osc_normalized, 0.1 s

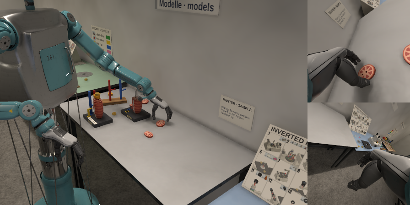R 367 -370 176, 1 0 -100, 100 0 1, 65, tips 15 7 125, 21 87 126, 4 87 125. L 559 282 40, 1 0 -100, -100 -4 -1, 64, tips 15 -7 125, 21 -86 126, 4 -86 126. Base. Camera 851 -1048 750, -22 89 -41, 97 25 0

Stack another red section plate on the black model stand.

[0.000, 0.000, 0.000, 0.000, 0.000, 0.000, -0.36, 0.000, 0.000, 0.000, 0.000, 0.000, 0.000, 0.000, 0.000, 0.000, 0.001, -0.002, -0.011, 0.000, 0.000, -0.014, -0.34, 0.000, 0.000, 0.000, 0.000, 0.000, 0.000, 0.000, 0.007, 0.000, 0.000, 0.000, 0.000]
